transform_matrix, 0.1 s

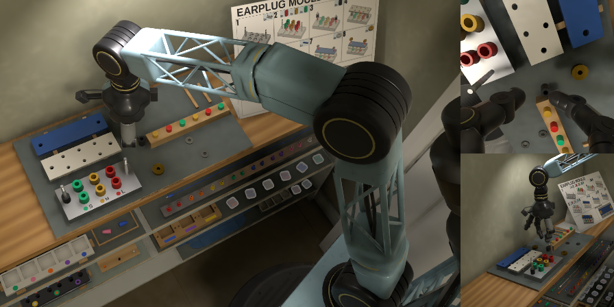R 693 117 103, 0 0 -100, 74 -67 0, 29, tips 0 -27 175, 30 123 159, 0 25 178, -30 125 157. Camera 187 508 1108, 25 -44 -86, -74 -66 12
matrix: 0.670 0.743 0.000 0.693 0.743 -0.670 0.002 0.117 0.001 -0.002 -1.000 0.103; gripper: 0.029; thumb: 0.000 -0.027 0.175; index: 0.030 0.123 0.159; middle: 0.000 0.025 0.178; ring: -0.030 0.125 0.157

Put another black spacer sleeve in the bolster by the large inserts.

matrix: 0.695 0.719 0.000 0.689 0.719 -0.695 0.002 0.092 0.001 -0.002 -1.000 0.088; thumb: 0.000 -0.026 0.175; index: 0.030 0.125 0.156; ring: -0.030 0.125 0.158
